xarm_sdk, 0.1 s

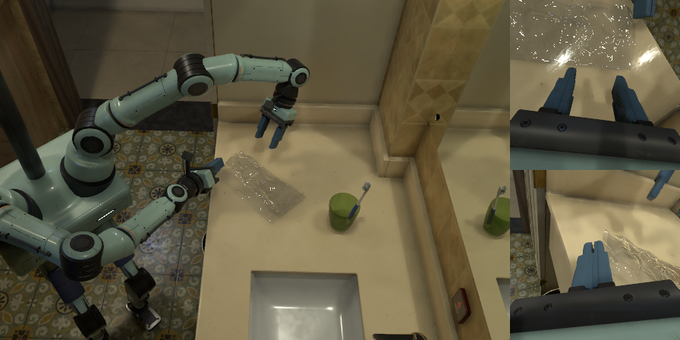R 137 438 824, -26 92 -28, 80 37 48, 2. L 206 577 885, 0 -47 -88, -100 0 0, 50. Camera 918 -158 1961, -46 45 -77, 69 73 1
right.set_servo_cartesian([137.1, 438.1, 823.7, 120.5, -56.1, 169.5])
right.set_gripper_position(15)
left.set_servo_cartesian([205.8, 577.1, 884.5, 179.7, -27.8, -89.8])
left.set_gripper_position(456)

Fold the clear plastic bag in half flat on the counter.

right.set_servo_cartesian([134.8, 437.9, 820.8, 115.9, -46.4, 173.1])
right.set_gripper_position(0)
left.set_servo_cartesian([205.7, 577.2, 884.5, 179.7, -27.8, -89.8])
